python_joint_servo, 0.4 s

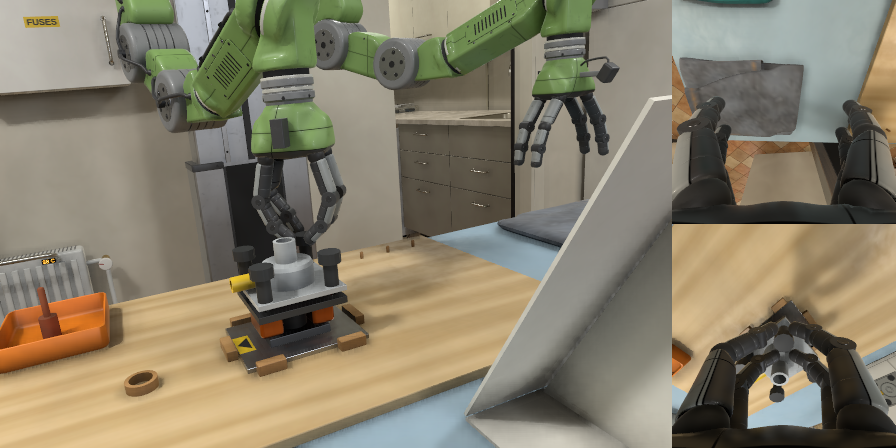R joints -12 7 40 66 120 148 79, 534 -98 126, 0 0 -100, 61 79 0, 11, tips 19 -14 147, 18 13 147, -18 13 147, -18 -13 147. L joints 25 -7 67 52 122 146 -174, 478 386 153, 0 0 -100, 0 -100 0, 126, tips 18 74 147, 18 -74 147, -18 -74 147, -18 74 147. Torso joints 812. Base. Camera 1091 -290 280, -89 38 -25, 41 91 -9
right.servo_j([-0.214, 0.116, 0.705, 1.153, 2.089, 2.587, 1.387])
right.gripper.move(0.011)
right.move_thumb(0.019, -0.014, 0.147)
right.move_index(0.018, 0.013, 0.147)
right.move_middle(-0.018, 0.013, 0.147)
right.move_ring(-0.018, -0.013, 0.147)
left.servo_j([0.444, -0.130, 1.166, 0.914, 2.123, 2.544, -3.033])
left.gripper.move(0.126)
left.move_thumb(0.018, 0.074, 0.147)
left.move_index(0.018, -0.074, 0.147)
left.move_middle(-0.018, -0.074, 0.147)
left.move_ring(-0.018, 0.074, 0.147)
torso.move(0.812)
base.move(0.000, 0.000, 0.000)

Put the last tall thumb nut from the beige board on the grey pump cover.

right.servo_j([-0.213, 0.050, 0.863, 1.015, 2.163, 2.495, 0.507])
right.gripper.move(0.010)
right.move_thumb(0.019, -0.013, 0.146)
right.move_middle(-0.018, 0.014, 0.147)
